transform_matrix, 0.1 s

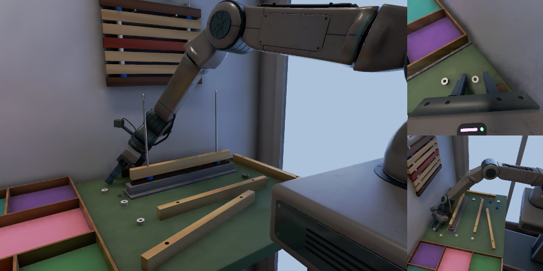R 720 357 20, 27 61 -74, 91 -40 0, 38. Base. Camera -103 461 315, 87 -45 -21, -46 -89 -1
matrix: 0.300 0.914 0.272 0.720 0.681 -0.405 0.610 0.357 0.668 0.002 -0.744 0.020; gripper: 0.038
base: 0.000 0.000 0.000

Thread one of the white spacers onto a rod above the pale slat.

matrix: 0.300 0.914 0.272 0.719 0.681 -0.405 0.610 0.356 0.668 0.002 -0.744 0.017
